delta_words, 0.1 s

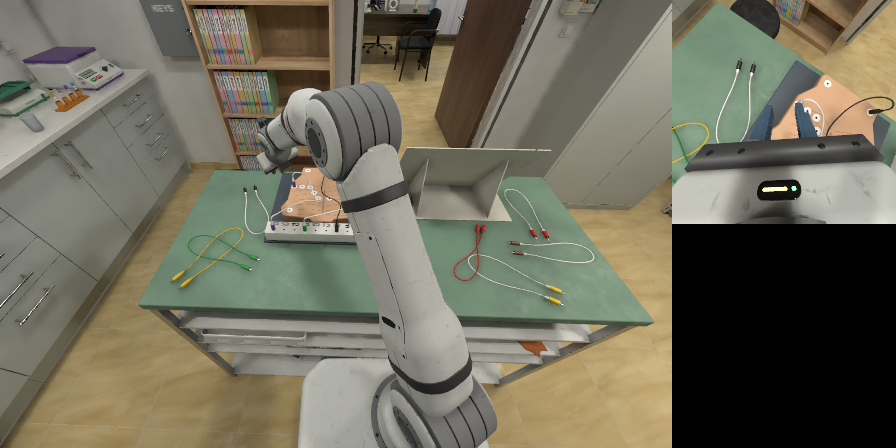R -187 510 707, -19 80 57, 81 -19 55, 30. Base. Head 0 48. Camera 690, 0 74 67, 100 0 0

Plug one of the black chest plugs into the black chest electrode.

R left 10 up 1 away 5 tipaway 3 ccw 7 tipright 5 B500500500
